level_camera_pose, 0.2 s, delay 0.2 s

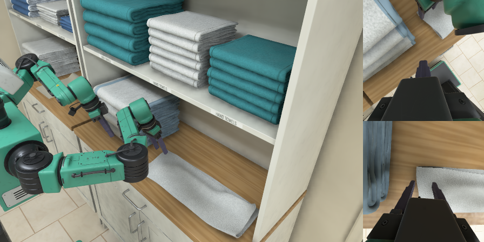R -86 754 937, 29 95 13, 69 -11 -71, 46. L -283 667 926, 34 94 7, 20 0 -98, 0. Camera 810, 0 55 84, 100 0 0
R479688484529595513569489429046 L429667481534594507520500402000

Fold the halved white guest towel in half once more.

R479690484
